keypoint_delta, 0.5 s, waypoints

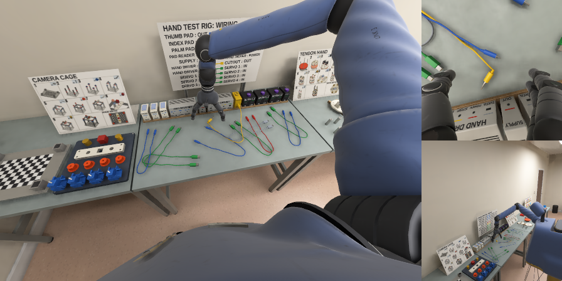R -17 566 613, 0 100 0, -99 0 14, 152, tips 0 -89 177, 15 88 178, -15 88 178. Base. Head -12 52. Camera 620, 0 79 61, 100 0 0

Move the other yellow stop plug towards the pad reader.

R501509502463500489540501512t500517500i500477500m500478500 B500500500
